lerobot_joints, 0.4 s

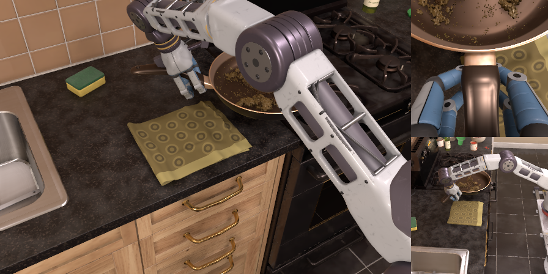R joints -10 54 54 -20 87 -142, 969 38 89, -17 -38 -91, -92 40 0, 0, tips 19 -8 143, 18 3 143, -18 4 145, -18 -5 145. Torso joints 403. Base. Camera 196 469 772, 62 -37 -69, -50 -87 2
{"j1.pos": -10.3, "j2.pos": 54.3, "j3.pos": 53.6, "j4.pos": -20.0, "j5.pos": 86.6, "j6.pos": -142.1, "grip.pos": 0, "thumb_x.pos": 18.6, "thumb_y.pos": -8.2, "thumb_z.pos": 143.4, "index_x.pos": 18.4, "index_y.pos": 2.7, "index_z.pos": 143.2, "middle_x.pos": -18.4, "middle_y.pos": 4.0, "middle_z.pos": 145.2, "ring_x.pos": -18.4, "ring_y.pos": -5.1, "ring_z.pos": 145.1, "t1.pos": 402.6, "forward.pos": 0.0, "left.pos": 0.0, "turn_left.pos": 0.0}

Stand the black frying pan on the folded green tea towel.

{"j1.pos": -17.7, "j2.pos": 55.0, "j3.pos": 52.5, "j4.pos": -20.6, "j5.pos": 89.3, "j6.pos": -139.6, "grip.pos": 0, "thumb_x.pos": 19.1, "thumb_y.pos": 17.6, "thumb_z.pos": 126.5, "index_x.pos": 17.4, "index_y.pos": -31.6, "index_z.pos": 119.7, "middle_x.pos": -18.4, "middle_y.pos": -35.3, "middle_z.pos": 112.4, "ring_x.pos": -18.4, "ring_y.pos": 34.4, "ring_z.pos": 113.3, "t1.pos": 402.7, "forward.pos": 0.0, "left.pos": -0.2, "turn_left.pos": 0.0}
